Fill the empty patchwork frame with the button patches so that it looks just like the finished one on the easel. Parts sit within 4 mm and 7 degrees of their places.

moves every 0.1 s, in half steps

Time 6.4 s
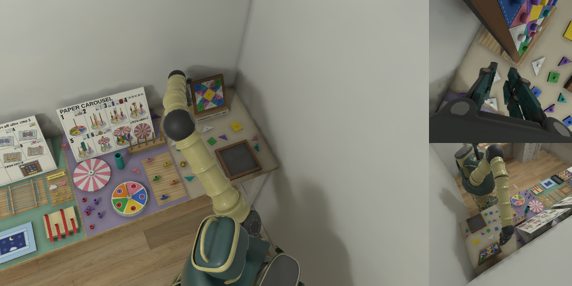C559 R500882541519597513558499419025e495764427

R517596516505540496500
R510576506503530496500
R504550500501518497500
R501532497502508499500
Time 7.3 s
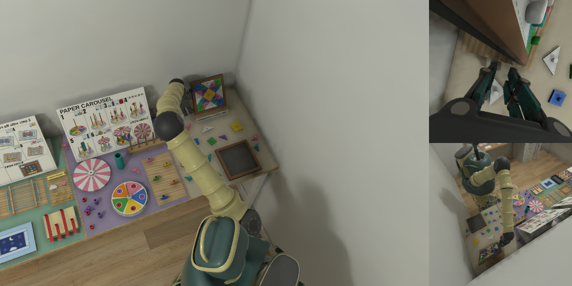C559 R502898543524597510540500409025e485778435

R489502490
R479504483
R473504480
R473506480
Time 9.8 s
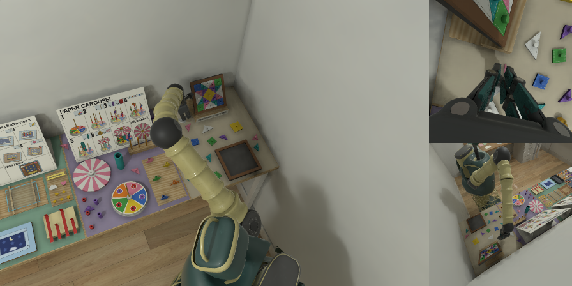C559 R500892529523597510538500408010e484769421

R554492414499506498500
R558498417497506499500
R561498420497506499500
R567498426499506498500
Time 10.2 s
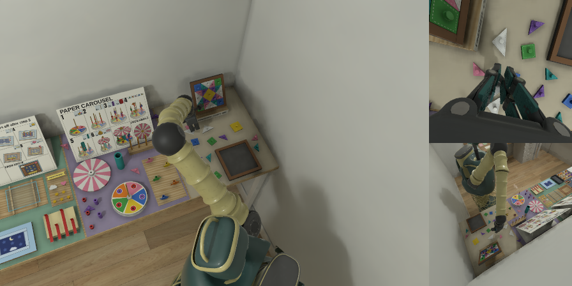C559 R514891509524597509534500406010e488760410

R570498433499508498500
R576498442497508499500
R582498450500506500500
R589500460500506500500
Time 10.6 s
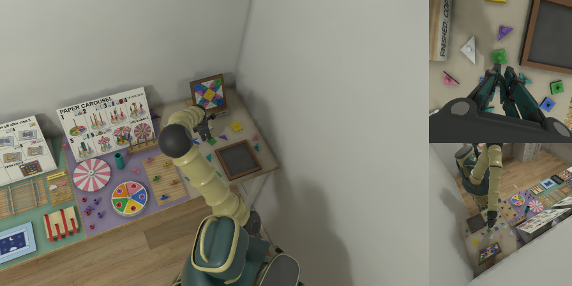C559 R531890496524597508530500404010e494754405

R594502469499506498500
R594502479499506498500
R595502486499506498500
R596502488499506498500
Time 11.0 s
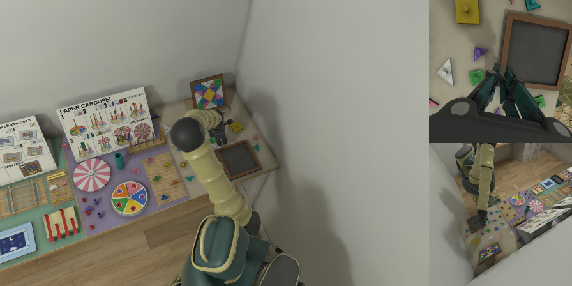C559 R551891490524597506525500403010e505749409

R595504490499504498500
R580512495500504500500
R562520499502504499500
R536524501
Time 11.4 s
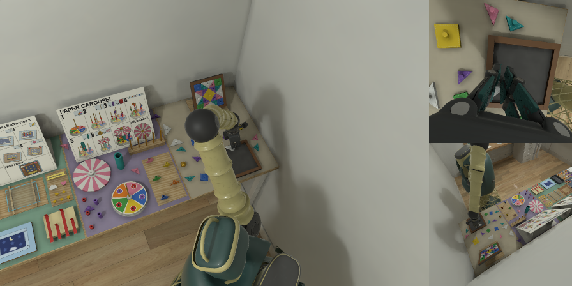C559 R569894489524597505522500402010e515747418

R513520500
R502510499
hold
hold
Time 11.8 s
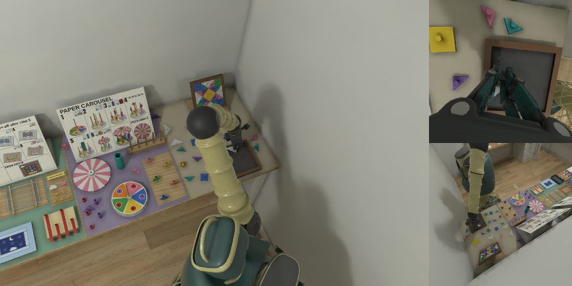C559 R571897489525597505522500402010e516748421

hold
hold
R497500504
R497502508500498500500
R499506507
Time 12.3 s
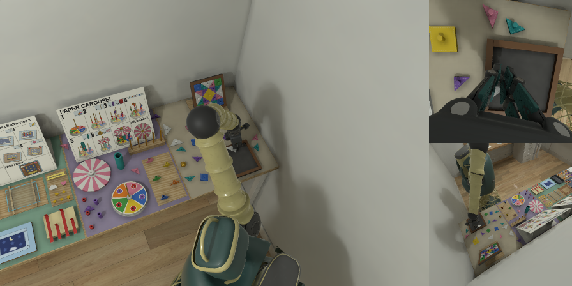C559 R570897490525597506522500403010e516748421

R499510503
R499510498
R499510498
R500510500
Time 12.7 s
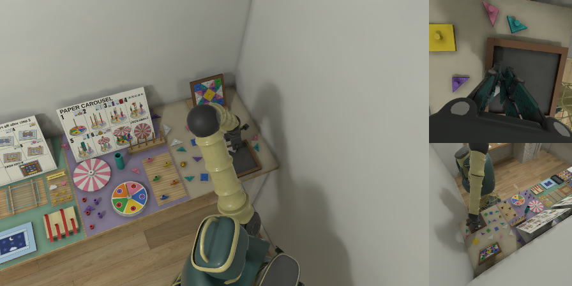C559 R570899490525597506523500403010e516749423

R500510500
R498508501
R497506504
R497504504
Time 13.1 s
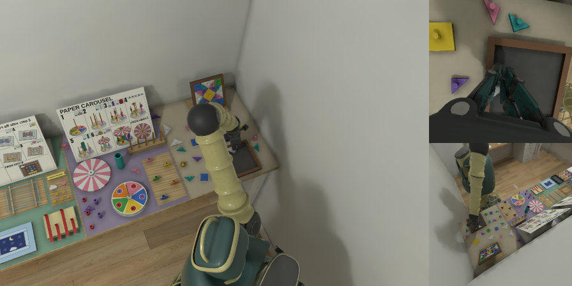C559 R570901491525597506523500403010e516750425

R498504501500500500514
R498502501500500500509
hold
hold
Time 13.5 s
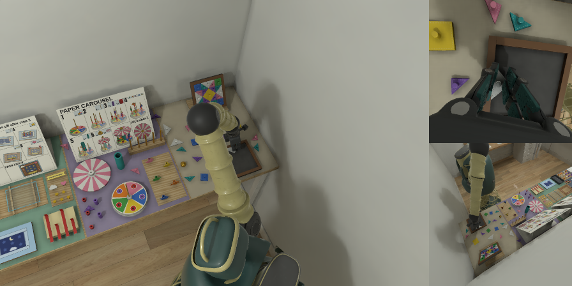C559 R570902491525597505523499403020e516750426

hold
hold
R500486500
R497470499500502500505
R478456500501510497500
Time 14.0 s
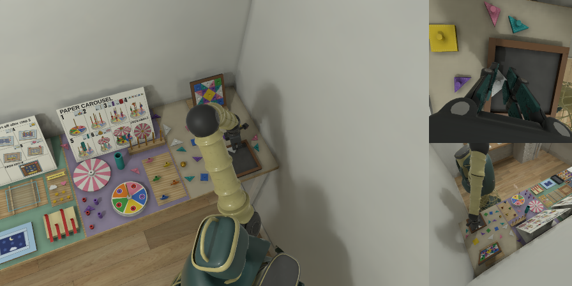C559 R569898491525597505521500402024e516749423

R455452504501520493500
R435464509501526488500
R426480511501530488500
R423492510499532489500e398562471
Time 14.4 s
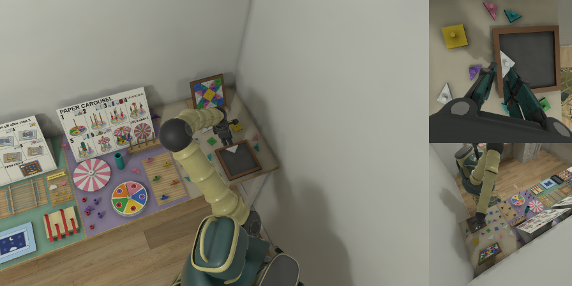C559 R555891493533594500501500400025e493758413

R425498509499532489500e409564477
R425498509499530489500e415568480
R423498510498530490500e423568483
R424498512498532492500
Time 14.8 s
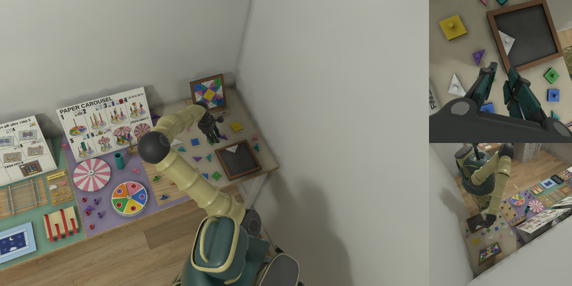C559 R538890495540591491478500403025e474772408

R425500514498532492500
R420508514496532491500
R421518511496530491500
R440532509497526493500
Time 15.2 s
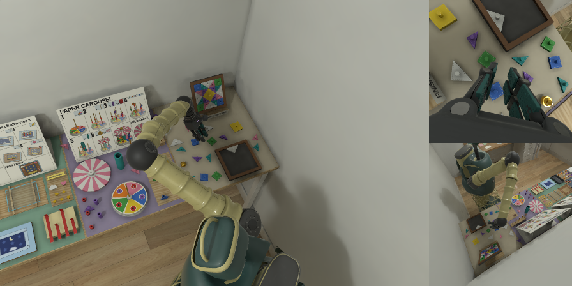C559 R521893498543588479456500410025e463786408

R461540505496522495500
R479536503496514497500
R494526501
R499512498
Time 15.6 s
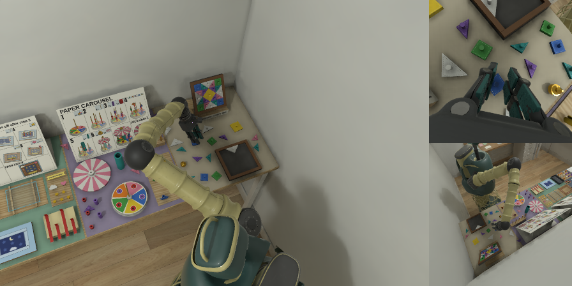C559 R517900498543586474448500414025e460794412

hold
hold
hold
R501506502
R502514504
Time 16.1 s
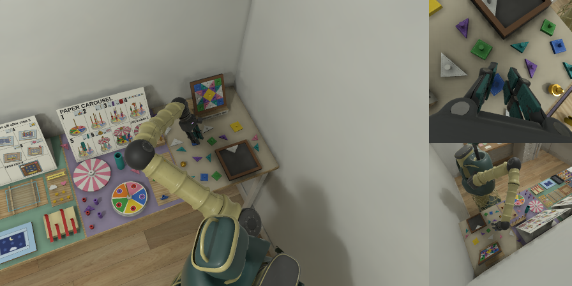C559 R517901498543587474448500414025e460794412

R501516502
R500510500
hold
R500500500
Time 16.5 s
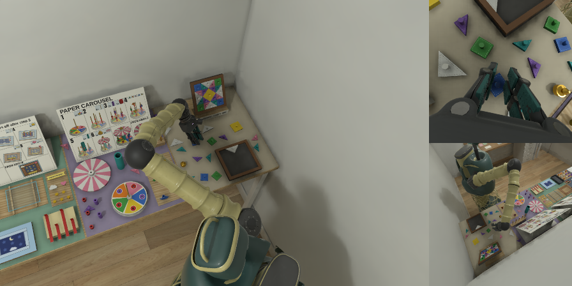C559 R517903499543587474448500414025e459796413

R500500500500500500475
hold
R501500497
hold
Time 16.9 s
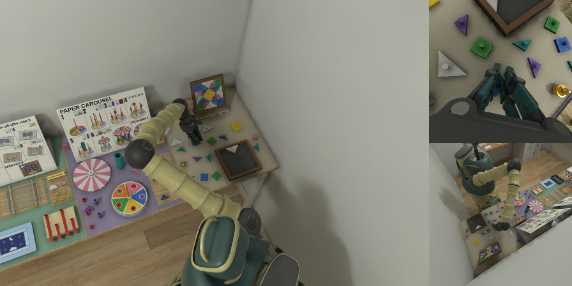C559 R517903499543587474448500414010e459796413

hold
hold
R499486498
R501470497
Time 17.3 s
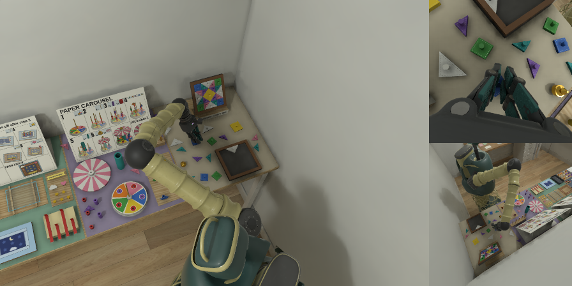C559 R517902499543587474448499414010e460795413

R514452493
R532444487500498500500
R556454473500496500500
R579472460500496500500
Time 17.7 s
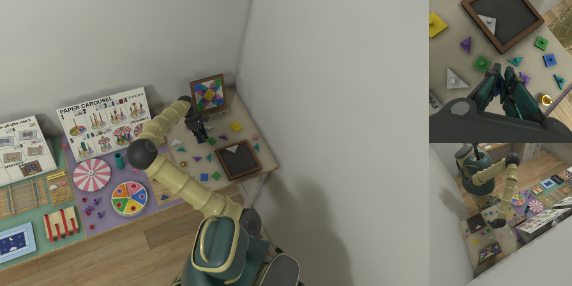C559 R526891494543587475450500413010e463788409

R588486456499494498500
R592496456499494498500
R593502458499494498500e518480505
R593506458499494498500e519482511
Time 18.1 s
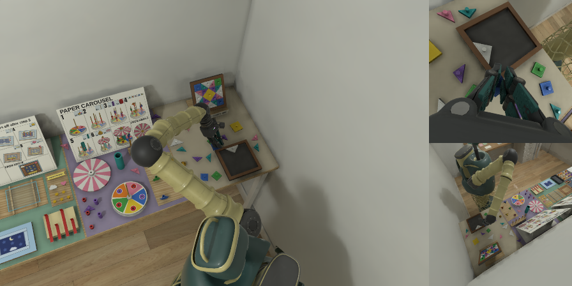C559 R547891485544587476454499411010e467781409

R575514467e517488516
R551524476e509498520
R527526487500498500500e501506517
R510522493500498500500e498508510
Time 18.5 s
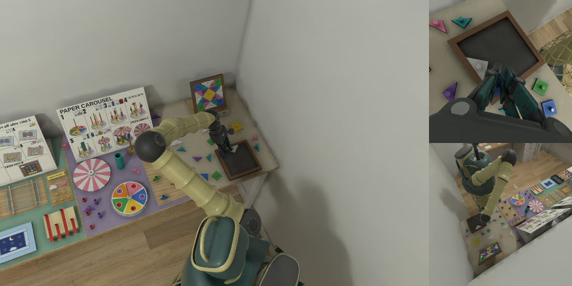C559 R556896481544587477455499411010e470780413

Re497504504
R499502498
hold
hold
R500500500
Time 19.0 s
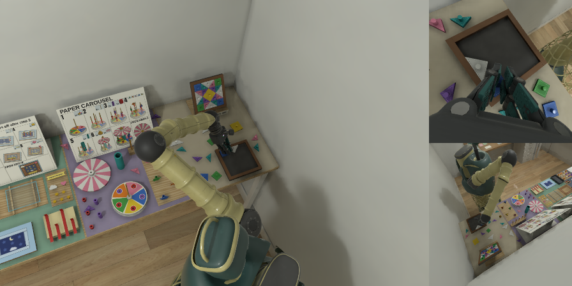C559 R556896480544587477455499411010e470780413

R500504500
R501508502
R503510501
R502508499
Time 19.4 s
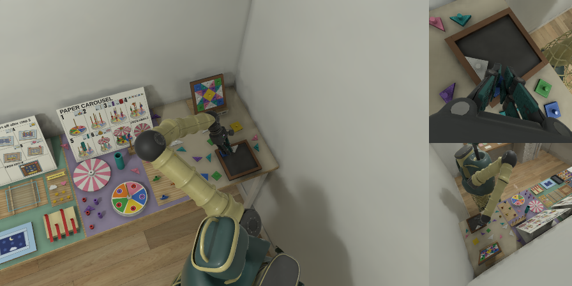C559 R557898481544587477455499411010e470781415

R501508497
R502508499
R500506500
R496504502
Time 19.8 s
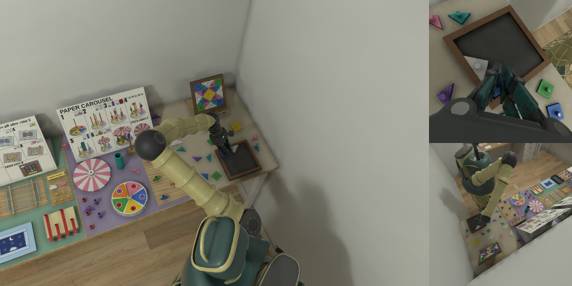C559 R557900481544587477455499411010e470782416

R495502503
R495500503
R497502504
R500502500500500500514
